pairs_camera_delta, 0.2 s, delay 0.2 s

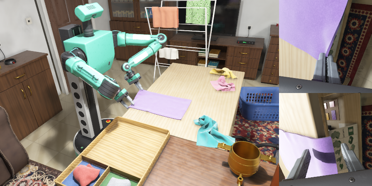R -69 90 1614, 67 74 5, -58 48 66, 60. L 11 -33 1760, 56 81 17, -69 34 64, 3. Base. Camera 1668, -7 -86 -51

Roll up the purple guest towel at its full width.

R: position x=+12 y=+2 z=-6 grip=-3 | L: position x=+0 y=+0 z=+0 rotation rx=+0.1 ry=+0.0 rz=+0.1 grip=-1 | base forward=+0 left=+0 turn_left=+0.0
